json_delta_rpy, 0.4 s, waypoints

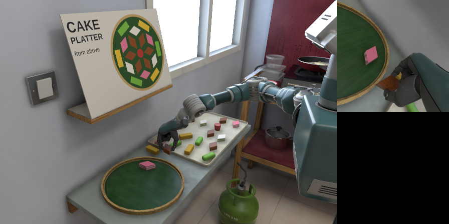R 554 -197 73, -1 0 -100, 100 9 -1, 17, tips 15 25 124, 15 69 125, 7 44 66, -10 41 59, -21 40 54. Base. Camera 238 673 666, 31 -85 -42, -94 -34 1

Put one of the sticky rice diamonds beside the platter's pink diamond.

{"arm": {"position": {"x": 57.3, "y": 94.6, "z": -1.5}, "rotation": {"roll": -0.1, "pitch": -0.4, "yaw": 8.4}, "grip": 0.02, "thumb": {"thumb_x": 0.5, "thumb_y": 5.9, "thumb_z": -1.2}, "index": {"index_x": 0.8, "index_y": -6.6, "index_z": -1.2}, "middle": {"middle_x": -0.1, "middle_y": 0.0, "middle_z": -0.1}, "ring": {"ring_x": 0.2, "ring_y": -0.2, "ring_z": 0.6}, "little": {"little_x": 0.5, "little_y": -0.1, "little_z": -0.2}}, "base": {"forward": -0.1, "left": 0.2, "turn_left": 0.0}}
